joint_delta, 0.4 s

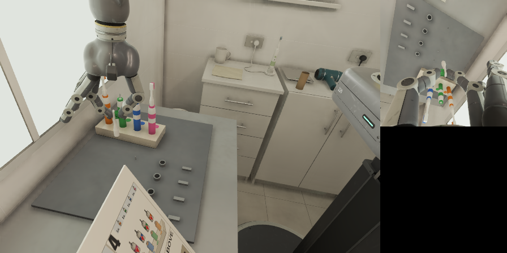R joints -3 42 -1 93 -10 49 -35, 669 27 224, 5 2 -100, 92 39 6, 8, tips 0 -18 175, 30 106 171, 0 14 178, -30 99 175. Torso joints 905. Base. Camera 429 451 523, 9 -81 -58, -98 -18 10

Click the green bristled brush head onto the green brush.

R580505546449452562293492t500519492i500497502m500470484r500497501 B500500500
